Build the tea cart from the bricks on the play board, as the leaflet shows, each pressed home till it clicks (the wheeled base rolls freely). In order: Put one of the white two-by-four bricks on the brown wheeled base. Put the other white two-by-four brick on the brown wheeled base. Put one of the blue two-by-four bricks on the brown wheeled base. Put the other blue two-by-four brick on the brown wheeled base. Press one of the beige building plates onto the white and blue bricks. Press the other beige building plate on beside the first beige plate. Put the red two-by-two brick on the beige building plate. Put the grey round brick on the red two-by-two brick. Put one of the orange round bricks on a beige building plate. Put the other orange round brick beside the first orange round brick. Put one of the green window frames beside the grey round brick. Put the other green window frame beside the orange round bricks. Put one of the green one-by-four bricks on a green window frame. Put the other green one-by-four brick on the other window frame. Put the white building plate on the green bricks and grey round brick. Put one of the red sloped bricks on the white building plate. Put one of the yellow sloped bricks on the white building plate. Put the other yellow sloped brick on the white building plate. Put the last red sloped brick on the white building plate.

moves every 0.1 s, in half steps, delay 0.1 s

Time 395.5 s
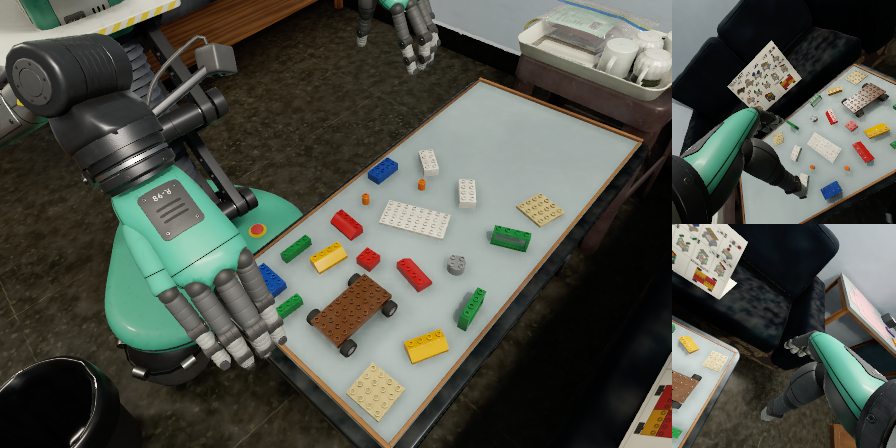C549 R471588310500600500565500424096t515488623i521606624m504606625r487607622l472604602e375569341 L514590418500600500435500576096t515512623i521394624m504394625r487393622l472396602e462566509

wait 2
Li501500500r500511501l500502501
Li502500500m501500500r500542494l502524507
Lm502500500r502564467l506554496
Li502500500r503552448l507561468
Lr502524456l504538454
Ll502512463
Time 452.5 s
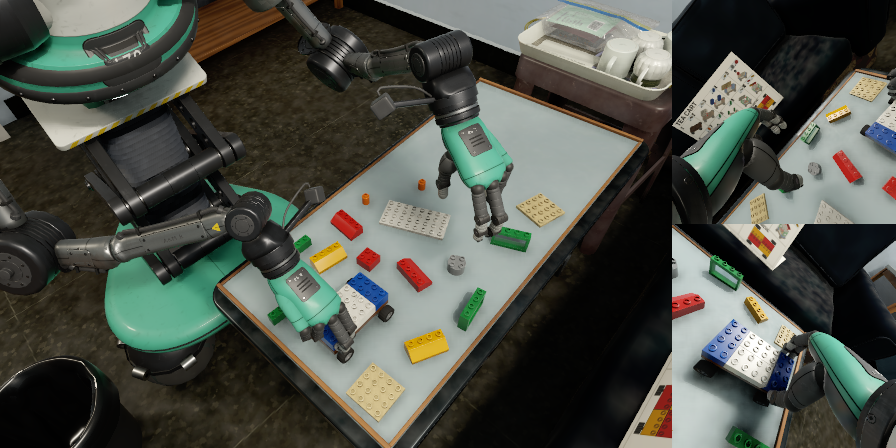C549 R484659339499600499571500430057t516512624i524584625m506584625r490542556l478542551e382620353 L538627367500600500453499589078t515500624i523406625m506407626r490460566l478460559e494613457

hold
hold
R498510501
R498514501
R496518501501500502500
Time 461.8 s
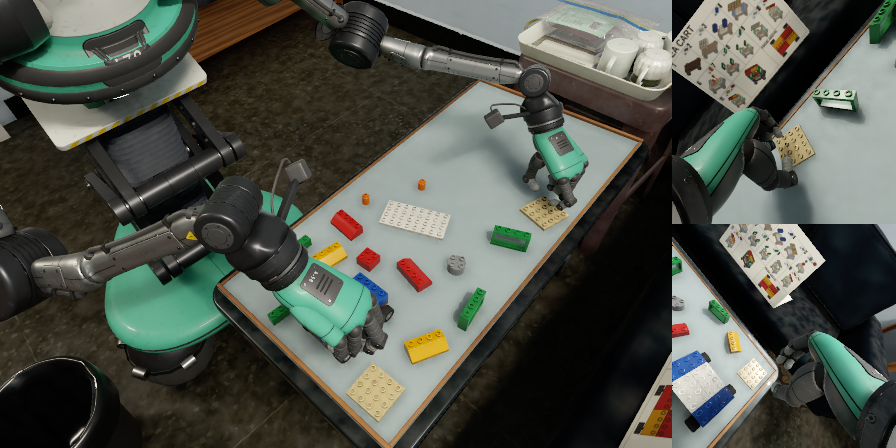C549 R494628320500600500591500458029t515525624i524569625m506569625r490540566l478539560e392608335 L588663404500600500454500589021t517478607i517428608m506456573r490461563l479462558e504605461

Lt500501500i500499500r500499502
L500496500500492500500t499504500i499496500
L500494500500480500500t500503500i500499500
L500492500500466500500t499506502i499495501
L499492498500452500500t499506504i499494504
L499492496500442500500i499495503
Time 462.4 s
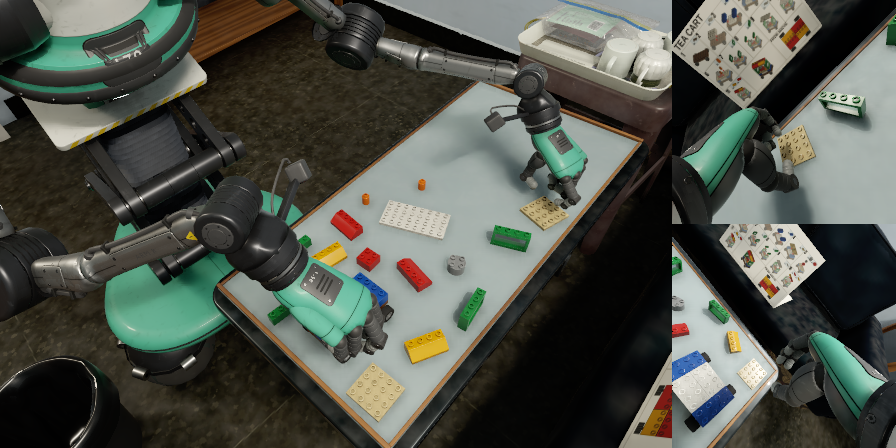C549 R494628320500600500591500458029t515525624i524569625m506569625r490540566l478539560e392608335 L588662404500600500441500581027t516482607i516425608m506457574r490460566l479461559e502606463

L502490493499436498500
L504488492499434498500
L503488495500432500500
L501488497502432499500
L501488496502432499500
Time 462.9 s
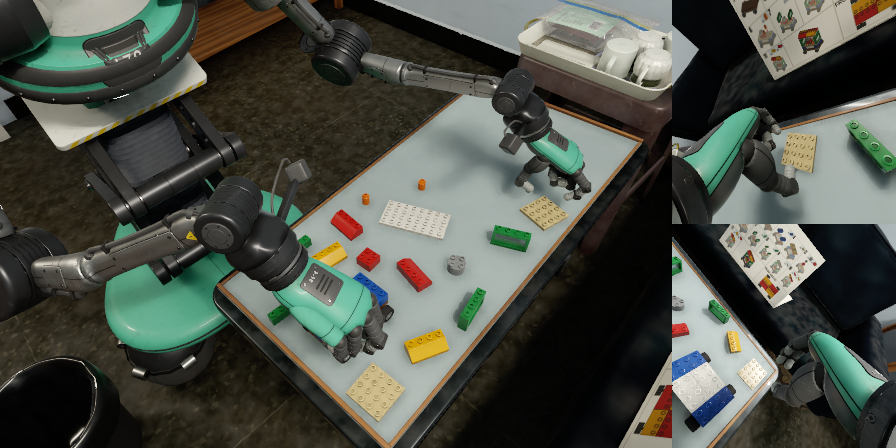C549 R494628320500600500591500458029t515525624i524569625m506569625r490540566l478539560e392608335 L589660403500600500406500535034t515487610i515420611m506457574r490460566l479461559e495612458

L501488496500432500500
L501490496500432500500
L501492496503440501500
L500494494503448501500
L501496496503462501500
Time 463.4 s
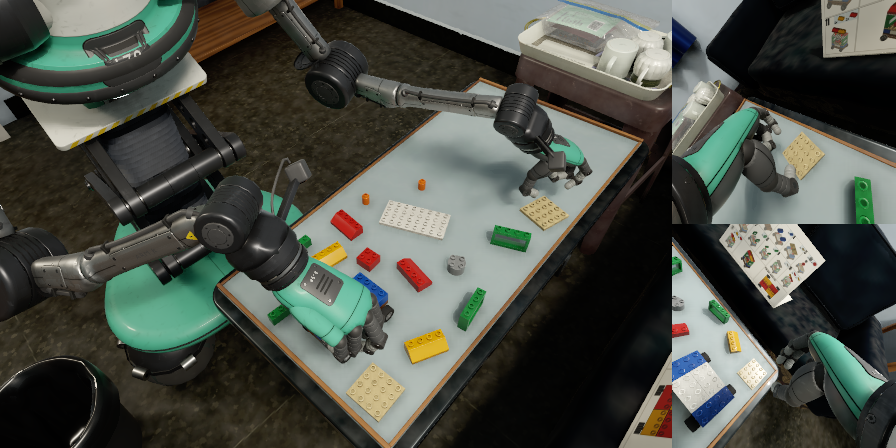C549 R494628320500600500591500458029t515525624i524569625m506569625r490540566l478539560e392608335 L589657402500600499403500474034t515487610i515420611m506457574r490460566l479461559e493614443

L499502496502476499500
L499504498502486499500
hold
hold
L500524500
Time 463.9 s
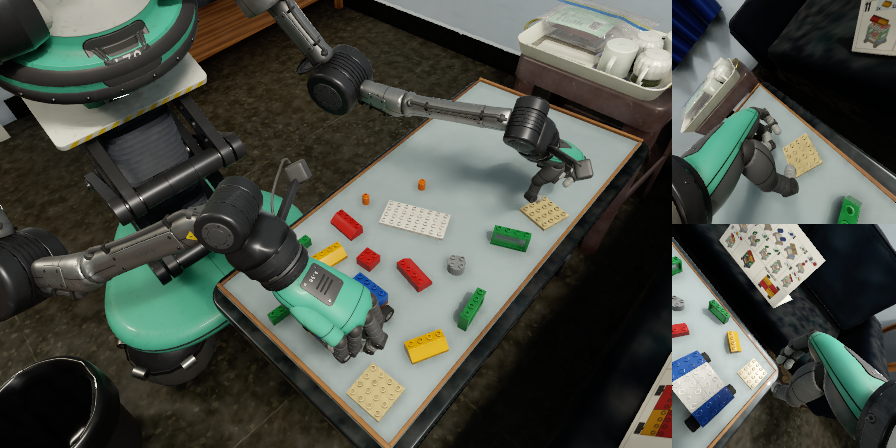C549 R494628320500600500591500458029t515525624i524569625m506569625r490540566l478539560e392608335 L589657401500600500411501454034t515487610i515420611m506457574r490460566l479461559e495612437

L503546501
L500550500498500501500
L497542499498500501500
L496530499
L498520501
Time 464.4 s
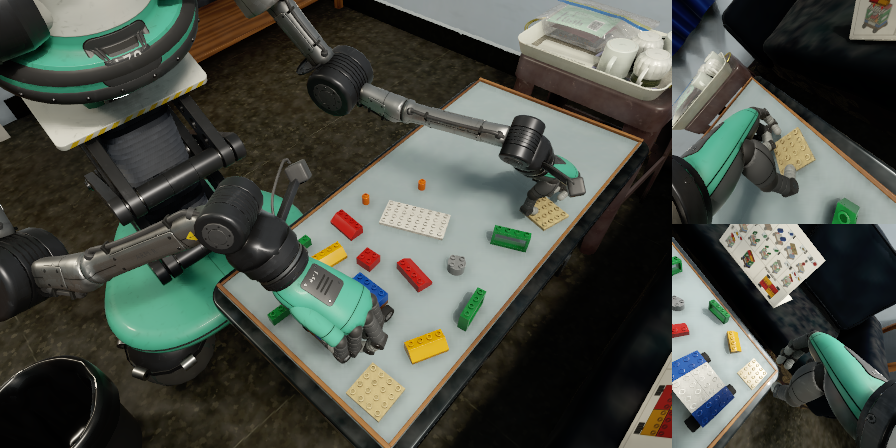C549 R494628320500600500591500458029t515525624i524569625m506569625r490540566l478539560e392608335 L589667401500600500411500454034t515487610i515420611m506457574r490460566l479461559e495612436

L498512501
L498506501t501497496i501502496
L500504500t500497500i500502500
Lt500492499i501508499m500500498r500500498l500499498
L501500502t500493499i501508498m500500497r500500497
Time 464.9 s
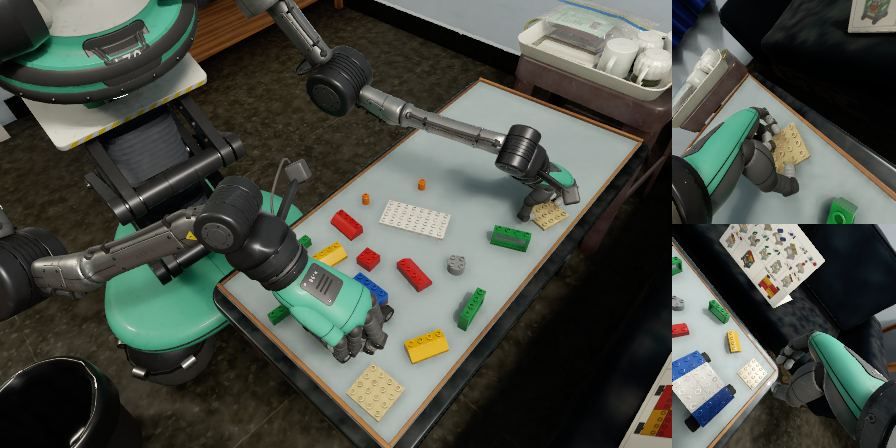C549 R494628320500600500591500458029t515525624i524569625m506569625r490540566l478539560e392608335 L589671401500600500411500454032t516485608i516420609m506457574r490460566l479461559e495612436

Lt500493498i501507497m500500497l501500498
L500500500t501493498i501507497m500500497r500499498l500499498
L500496500t501492498i501508497m500500497r500499498l500499498
L500492500m500500497
L500488500t500491498i501509497r500499498l500500499
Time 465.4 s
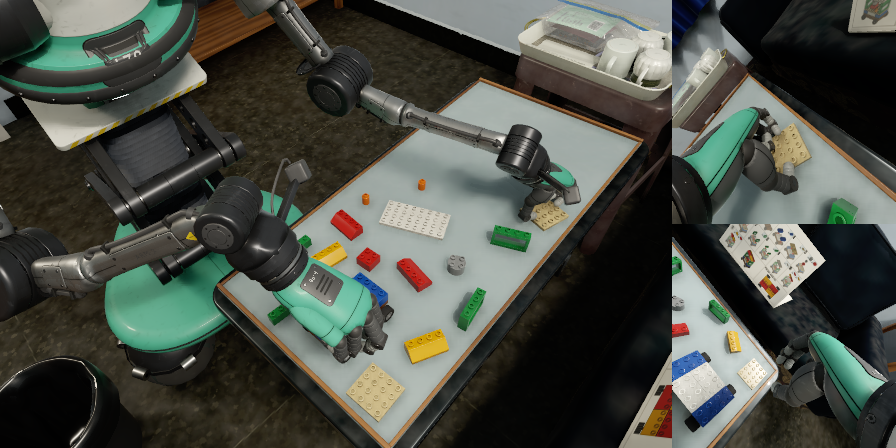C549 R494628320500600500591500458029t515525624i524569625m506569625r490540566l478539560e392608335 L589671401500600500411500454029t516484609i516422609m506456570r490459562l478460556e495612436

L499482498
L499476498t500489498i501510497m500500499l501500499
L500470500
L499470503t501488497i502512496m500499499r499500499l500500499
L499480503
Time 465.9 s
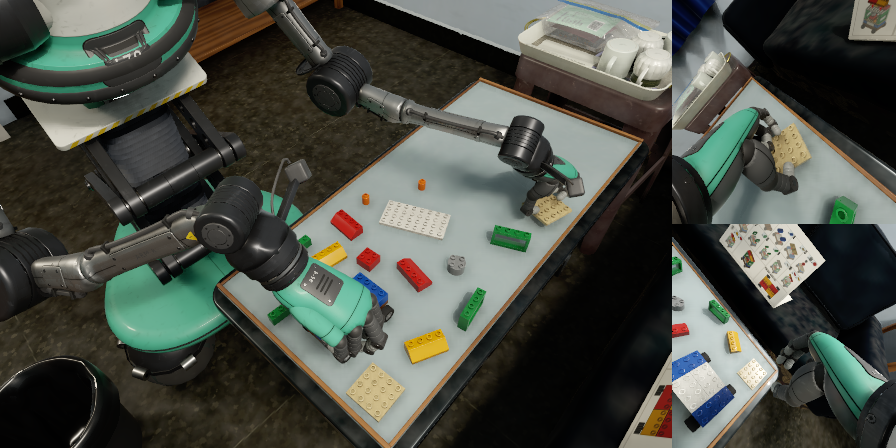C549 R494628320500600500591500458029t515525624i524569625m506569625r490540566l478539560e392608335 L589665401500600500411500454029t515484609i516423609m506456567r490458560l479460555e494612436

Lt501486496i502513496m500500499r500500498l500500499
hold
Lt501485496i502514495m500500498l501499499
L500494500
L498480501t501484496i502516495l500499499
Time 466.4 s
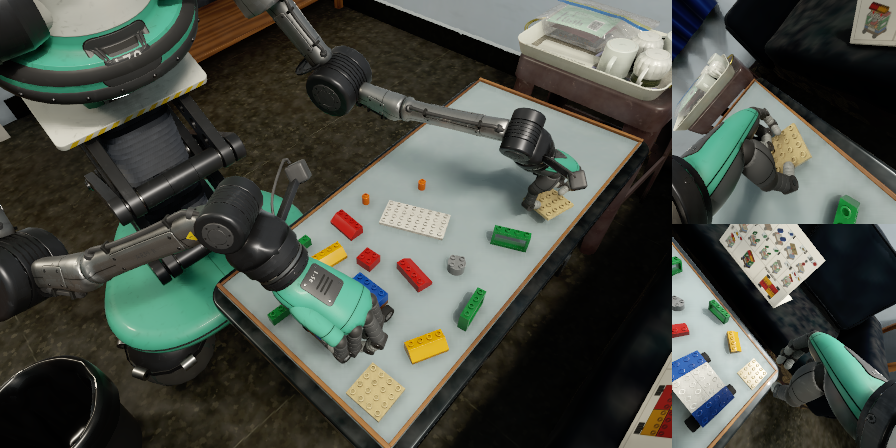C549 R494628320500600500591500458029t515525624i524569625m506569625r490540566l478539560e392608335 L589663401500600500411500454029t516483609i516422609m506456565r490458558l479459553e494613436

L493464498500504500500
L470460484500514500500t501482495i503517494m500500499r499499499l500500499
L442466470500524500500
L422478458500532500500t501481494i503518493r500499499
L412486453501536502500
